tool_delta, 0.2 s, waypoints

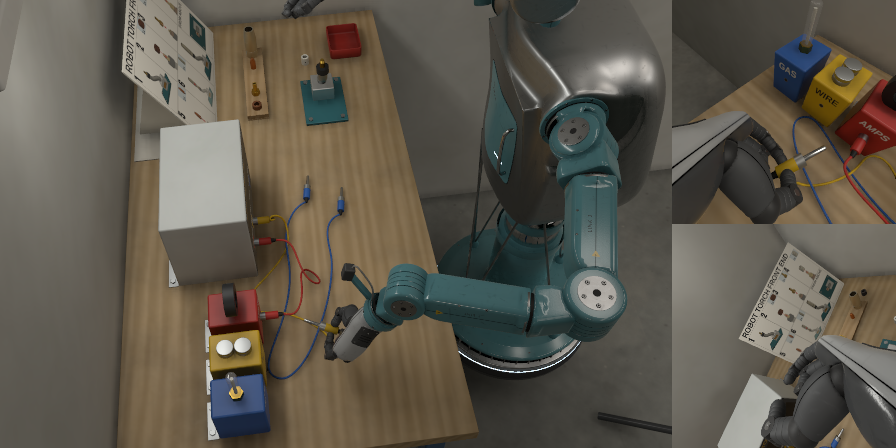R -109 870 1124, -59 24 -77, -53 59 60, 13, tips 17 27 106, 17 67 108, 6 43 74. L -40 1170 626, -39 70 60, 33 -50 80, 2, tips 18 -34 106, 18 -57 108, 7 -45 63. Base. Camera 1244, -2 80 59, 100 3 0

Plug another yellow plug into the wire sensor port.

R500500500t500500500i500500500m500500500 L506481503508506476498t502482489i504518488m500501501 B500500500
